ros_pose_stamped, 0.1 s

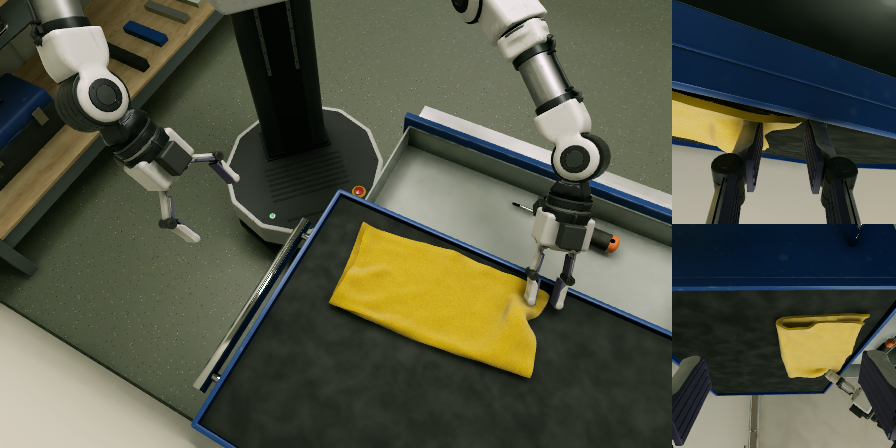R 659 -210 1117, 38 42 -83, -74 67 0, 96. L 887 241 981, 63 -36 -69, 42 90 -9, 29. Camera 1087 -117 1766, -47 9 -88, 28 96 -5
right_pose: {position: {x: 0.6589, y: -0.2101, z: 1.1175}, orientation: {x: -0.390, y: 0.872, z: 0.121, w: 0.269}}
right_gripper: {position: 0.0960}
left_pose: {position: {x: 0.8870, y: 0.2406, z: 0.9814}, orientation: {x: 0.179, y: 0.901, z: -0.126, w: 0.374}}
left_gripper: {position: 0.0287}

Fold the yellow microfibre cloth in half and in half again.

right_pose: {position: {x: 0.6593, y: -0.2100, z: 1.1171}, orientation: {x: -0.389, y: 0.872, z: 0.121, w: 0.269}}
left_pose: {position: {x: 0.8864, y: 0.2406, z: 0.9814}, orientation: {x: 0.179, y: 0.902, z: -0.126, w: 0.372}}
left_gripper: {position: 0.0284}
